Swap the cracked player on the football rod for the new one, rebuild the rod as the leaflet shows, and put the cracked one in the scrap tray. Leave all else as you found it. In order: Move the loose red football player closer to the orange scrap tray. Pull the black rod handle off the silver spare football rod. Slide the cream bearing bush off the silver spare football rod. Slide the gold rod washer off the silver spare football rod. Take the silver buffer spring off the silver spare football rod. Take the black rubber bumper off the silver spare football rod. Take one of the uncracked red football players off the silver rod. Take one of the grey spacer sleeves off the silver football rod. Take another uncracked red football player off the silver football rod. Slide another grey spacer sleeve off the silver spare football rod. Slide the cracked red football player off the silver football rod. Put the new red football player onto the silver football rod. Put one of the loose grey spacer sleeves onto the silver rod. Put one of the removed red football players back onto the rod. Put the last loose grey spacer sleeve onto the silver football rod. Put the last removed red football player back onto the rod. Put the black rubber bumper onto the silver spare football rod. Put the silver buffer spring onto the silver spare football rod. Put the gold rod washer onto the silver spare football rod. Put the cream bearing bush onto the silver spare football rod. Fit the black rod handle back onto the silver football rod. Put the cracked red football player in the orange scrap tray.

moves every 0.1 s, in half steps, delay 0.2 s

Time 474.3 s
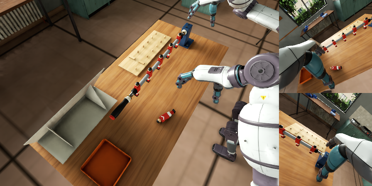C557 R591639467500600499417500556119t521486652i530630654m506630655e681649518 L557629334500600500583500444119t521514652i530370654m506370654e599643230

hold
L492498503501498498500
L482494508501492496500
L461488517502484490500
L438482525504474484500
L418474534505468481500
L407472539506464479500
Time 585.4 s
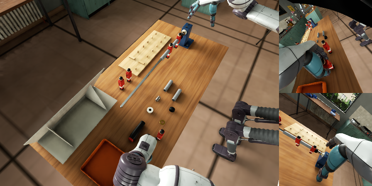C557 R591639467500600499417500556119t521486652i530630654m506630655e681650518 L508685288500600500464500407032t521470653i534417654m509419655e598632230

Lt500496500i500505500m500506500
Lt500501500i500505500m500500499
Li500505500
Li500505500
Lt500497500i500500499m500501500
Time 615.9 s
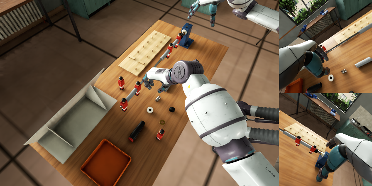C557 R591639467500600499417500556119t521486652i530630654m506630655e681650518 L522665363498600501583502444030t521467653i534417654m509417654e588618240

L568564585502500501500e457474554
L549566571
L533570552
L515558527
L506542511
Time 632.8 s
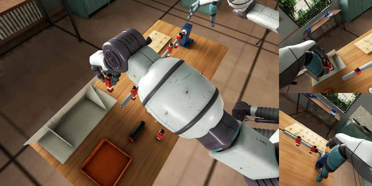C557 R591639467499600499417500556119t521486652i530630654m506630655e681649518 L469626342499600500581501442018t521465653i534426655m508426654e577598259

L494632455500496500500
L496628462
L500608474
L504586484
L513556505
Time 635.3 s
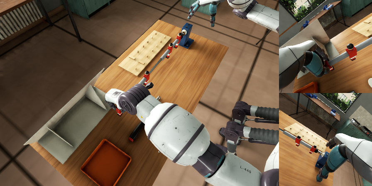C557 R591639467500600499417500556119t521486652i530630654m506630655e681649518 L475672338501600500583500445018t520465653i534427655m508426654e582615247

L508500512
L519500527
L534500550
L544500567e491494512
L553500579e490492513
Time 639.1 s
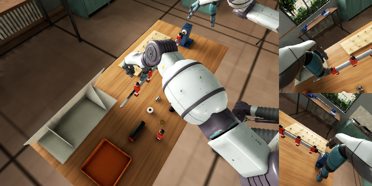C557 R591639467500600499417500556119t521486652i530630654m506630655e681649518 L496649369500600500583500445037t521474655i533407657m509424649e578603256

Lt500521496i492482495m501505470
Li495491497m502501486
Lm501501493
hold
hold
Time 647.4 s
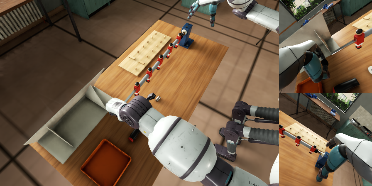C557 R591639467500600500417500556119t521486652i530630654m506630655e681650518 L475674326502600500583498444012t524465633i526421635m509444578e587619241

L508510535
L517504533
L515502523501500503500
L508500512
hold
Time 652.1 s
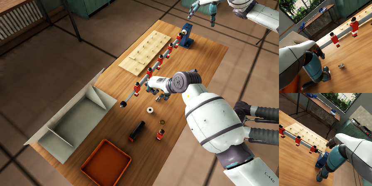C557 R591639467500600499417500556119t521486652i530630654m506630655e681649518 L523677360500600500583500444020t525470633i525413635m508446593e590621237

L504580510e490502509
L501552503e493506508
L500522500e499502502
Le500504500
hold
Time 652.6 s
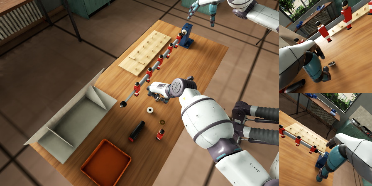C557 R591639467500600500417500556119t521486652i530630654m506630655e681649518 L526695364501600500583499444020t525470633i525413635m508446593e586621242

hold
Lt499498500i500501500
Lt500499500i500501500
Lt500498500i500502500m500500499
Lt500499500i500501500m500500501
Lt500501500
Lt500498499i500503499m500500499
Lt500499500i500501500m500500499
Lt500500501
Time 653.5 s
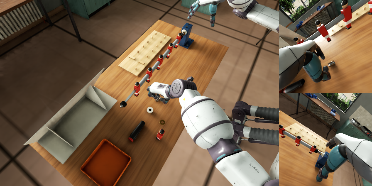C557 R591639467500600499417500556119t521486652i530630654m506630655e681649518 L526695364500600500583500444017t524469633i525416635m508446593e586621241

Lt500498500i500502500m500500499
Lt500499500i500501500m500500501
L501502503m500500501
L505506509
L511514515
L513528516
L509540514
L505540509
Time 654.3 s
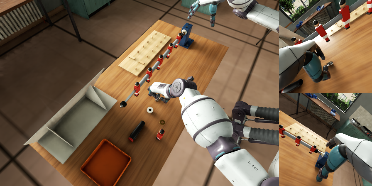C557 R591639467500600500417500556119t521486652i530630654m506630655e681649518 L527697366500600500583500444015t524467633i526417635m508446593e585620243

L501530503
L500518500499500502500
hold
hold
hold
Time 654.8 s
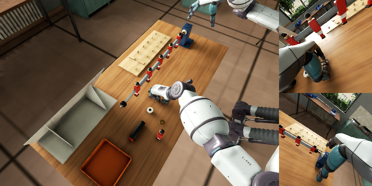C557 R591639467500600500417500556119t521486652i530630654m506630655e681649518 L528705367500600500583500444015t524467633i526417635m508446593e583620245

Lt499497500i500503500
Lt500496500i501504500
Lt500496500i501504500
Lt500497500i500504500
Li500504500
Lt500498500i500504500
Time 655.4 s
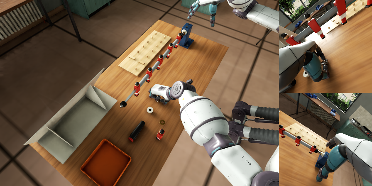C557 R591639467500600499417500556119t521486652i530630654m506630655e681649518 L528705367500600500583500444009t524463633i527421635m508446593e583620245

Lt500498500i500504500
Lt500501500i500499500
Lt500499499i500501499m500500499
Lt501496498i501504498m500500496
Lt501494498i501506498
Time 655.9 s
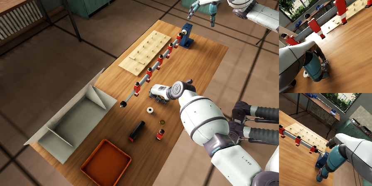C557 R591639467500600499417500556119t521486652i530630654m506630655e681649518 L528705367500600500583500444005t524461633i527425635m508446593e583620245

Lm500500496
Lt500494498i501506498m500500496
Lm500500496
Lt500494498i501507497m500500496
Lm500500496
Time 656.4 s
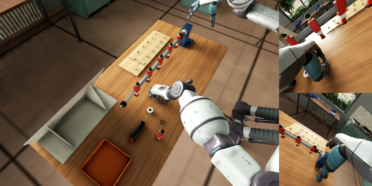C557 R591639467500600499417500556119t521486652i530630654m506630655e681649518 L528705367500600500583500444004t525460633i527426635m509446587e583620245

hold
L500492500m500500496
L500478500
L500460496
L499444487m500499499
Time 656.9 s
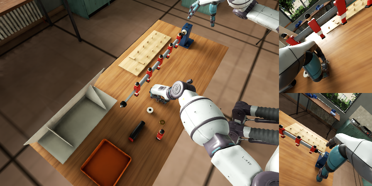C557 R591639467500600499417500556119t521486652i530630654m506630655e681649518 L528704367500600500583500444003t524460633i527426635m509445581e583620245

L496434466
L492432439
L481434411
L471434394
L454438389
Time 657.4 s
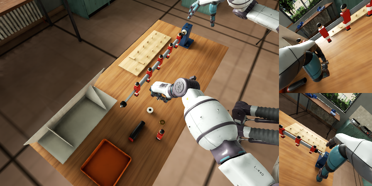C557 R591639467500600499417500556119t521486652i530630654m506630655e681649518 L527690361499600500583501444004t524460633i527426635m509445579e590623238

L433444392
L411456405
L390470420
L375482440
L366494458500500500500
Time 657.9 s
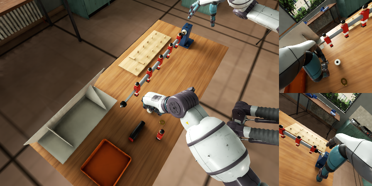C557 R591639467499600499417500556119t521486652i530630654m506630655e681649518 L513676334500600500583501444004t524460633i527426635m509445579e602636227

L367506473
L370512481e439438557
L391512493
L421512510
L457504526
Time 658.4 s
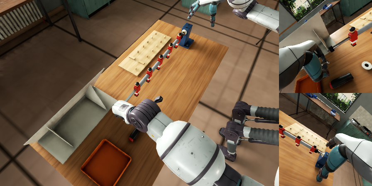C557 R591639467500600500417500556119t521486652i530630654m506630655e681649518 L481674324501600500582499443004t524460633i527426635m509445579e590621238

L491504539
L514502542
L520502536
L516502524
L506500511
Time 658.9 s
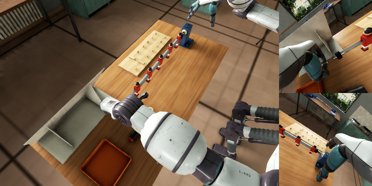C557 R591639467500600500417500556119t521486652i530630654m506630655e681649518 L471676330500600500583500444004t524460633i527426635m509445579e583615246

hold
hold
hold
L501500503
L504502506
L507502509
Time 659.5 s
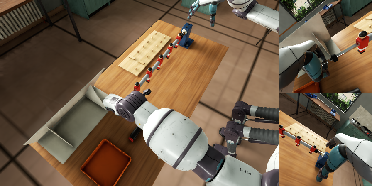C557 R591639467500600499417500556119t521486652i530630654m506630655e681649518 L473676333500600500583500444004t524460633i527426635m509445579e583615247

L507500509
L507498509
L506498511
L506500511
L506500511
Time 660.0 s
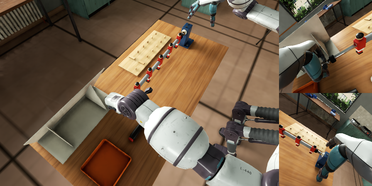C557 R591639467500600499417500556119t521486652i530630654m506630655e681649518 L475676336500600500583500444004t524460633i527426635m509445579e583614247

L505500509
hold
hold
hold
L506500507
L512500518
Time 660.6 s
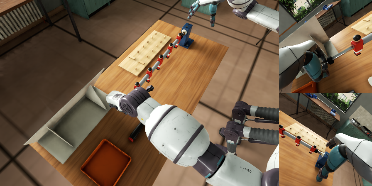C557 R591639467500600499417500556119t521486652i530630654m506630655e681649518 L476676338500600500583500444004t524460633i527426635m509445579e582614247

L521500530
L526500538
L528500543
L528500543
L523500535
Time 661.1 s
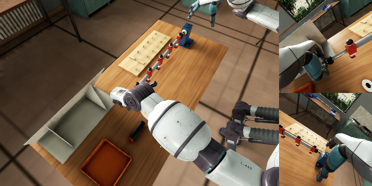C557 R591639467500600499417500556119t521486652i530630654m506630655e681649518 L480676344500600500583500444004t524460633i527426635m509445579e582613248

L516500526
L508500512
hold
hold
hold
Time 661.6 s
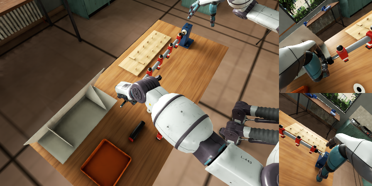C557 R591639467500600499417500556119t521486652i530630654m506630655e681649518 L485676350500600500583500444004t524460633i527426635m509445579e581611249

L501500503t501497499i501504498
Lt500499500i500501500
L501500503t500501500i500499500
L501498503
L501488503t500501500i500499500
L502472501t500501500i500498500e501502498
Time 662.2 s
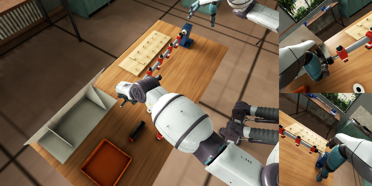C557 R591639467500600499417500556119t521486652i530630654m506630655e681649518 L485676351500600500583500444005t524461633i527426636m509445579e581611249

L503452497500498500500t500505501i499494500m500501503
L509446495500496500500t500509502i499491500m500500507
L523460490500492500500t500510501i499490500m500502509
L539482483500486500500t500505500m500501509
L561506470500478500500t500501499m500500506
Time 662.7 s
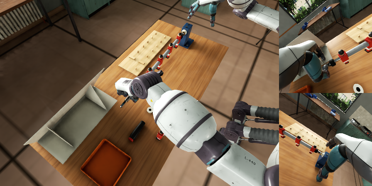C557 R591639467500600499417500556119t521486652i530630654m506630655e681649518 L486668351500600500583500445013t524466634i526419635m509445582e582610248

L579522463499470502500m500499504
L595538456499464502500t500500499
L603550452499462502500
L603562452500462500500
L599572455500464500500
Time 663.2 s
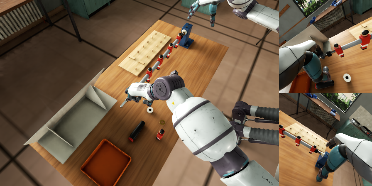C557 R591639467500600499417500556119t521486652i530630654m506630655e681649518 L502669343498600501593502464021t524471633i525413636m509446592e591621236

L592576459498466499500
L581578463498470499500
L560576472498478499500e533536483
L540574481498484499500
L521560491
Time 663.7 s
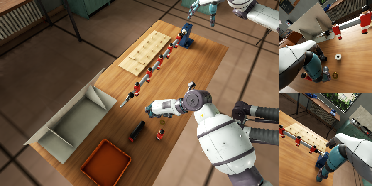C557 R591639467500600499417500556119t521486652i530630654m506630655e681649518 L528688331496600501600504496021t524471633i525413636m509446592e607644224

L508544497
L503522499
L501508498
hold
hold
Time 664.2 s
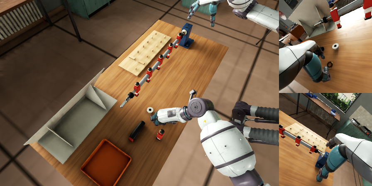C557 R591639467500600499417500556119t521486652i530630654m506630655e681649518 L532700329496600500600504501021t524471633i525413636m509446592e609645223

L500504506
L499510513500498500500
L497520518
L497528518
L499526513
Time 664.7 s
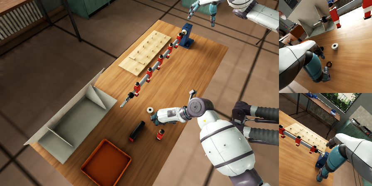C557 R591639467500600500417500556119t521486652i530630654m506630655e681649518 L532701330496600500600504502021t524471633i525413636m509446592e607643224

L500520504
L500512500
hold
hold
hold
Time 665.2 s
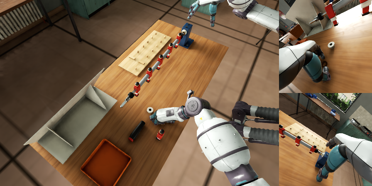C557 R591639467500600500417500556119t521486652i530630654m506630655e681649518 L532706333496600500600504502021t524471633i525413635m509446592e604640226

L501502498t500497501i500504500
L501502496t500495500i500505500
Li500505500
Lt500497500i501505500
Li501505500
Lt500498500i501505500
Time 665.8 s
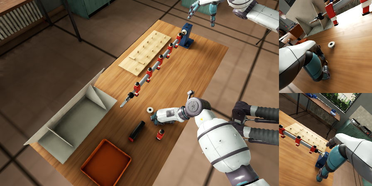C557 R591639467500600499417500556119t521486652i530630654m506630655e681649518 L532706332496600500600504502014t524466633i526418635m509446592e605641226

Lt500497500i500505500
Lt500501500i500501500
Lt500498499i500503498m500500498
Lt501495498i501505497m500501496
hold
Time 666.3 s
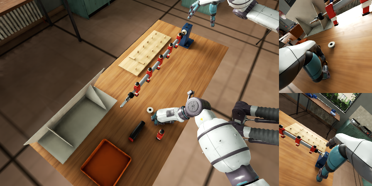C557 R591639467500600499417500556119t521486652i530630654m506630655e681649518 L532706332496600500600504502011t524466633i526422636m509446592e605641226

Lt500494498i501507498m500500496
L500500500t500494498m500500496
L500488500i501507497m500500496
L500472500m500500496
L496454500501500498500
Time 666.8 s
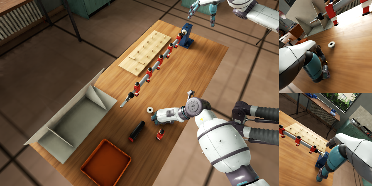C557 R591639467500600499417500556119t521486652i530630654m506630655e681649518 L532706332496600500600504502010t524465633i526422636m509446586e605641226

L489446500503498493500m500500496
L471454497508492484500
L455464495515486474500
L438474493521482463500m500498498
L428476491525480458500
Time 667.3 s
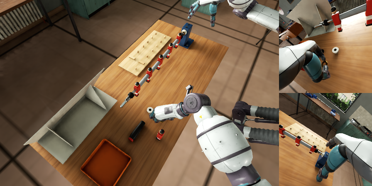C557 R591639467499600499417500556119t521486652i530630654m506630655e681649518 L528695332503600504600496506010t524465634i526422636m509446580e604640226

L424478491528478455500
L424478491528478455500
L426478492528478457500
L426480492528478457500
L426482492528478457500e451450554
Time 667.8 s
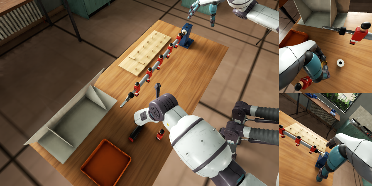C557 R591639467500600500417500556119t521486652i530630654m506630655e681649518 L511689331537588529588456518011t524465634i526423635m509444579e594627233

L426482490528476455500e445460562
L428484491528476455500e442468570
L428484493528478457500e439478579
L429486494528478457500e436494586
L430486492528478457500e435512593
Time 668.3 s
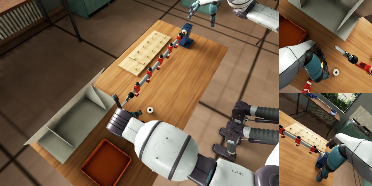C557 R591639467500600500417500556119t521486652i530630654m506630655e681649518 L494683330558557558559421518011t524465634i526423635m509444579e581615248

L434486493525478458500
L438488493524480460500
L449488499522482466500
L460490504521484469500e454574596
L481494514513490477500e475560559
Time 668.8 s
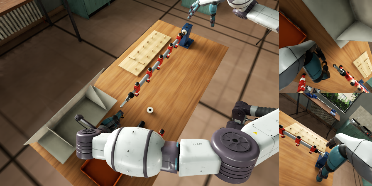C557 R591639467500600500417500556119t521486652i530630654m506630655e681649518 L477678329560520578524403506011t524465634i526423635m509444579e565618273

L502500527508494484500e496530511
L515498532e511504472
L519494529503498497500t500493497i501507498e515488463
L514498519
hold
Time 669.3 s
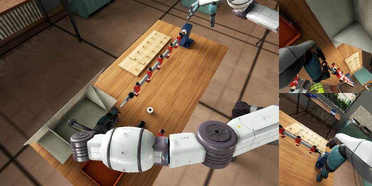C557 R591639467500600499417500556119t521486652i530630654m506630655e681650518 L475676335556504583509400499011t524465634i526423635m509444579e560629283

hold
L500500500
hold
hold
hold
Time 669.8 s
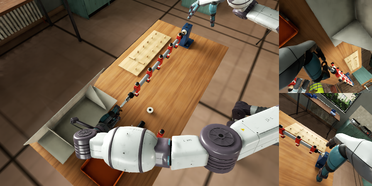C557 R591639467500600499417500556119t521486652i530630654m506630655e681649518 L476676337556504583509400498011t524465633i526423636m509444579e561627280

L499500502
L500498506
L503498510
L506498511
L507500509
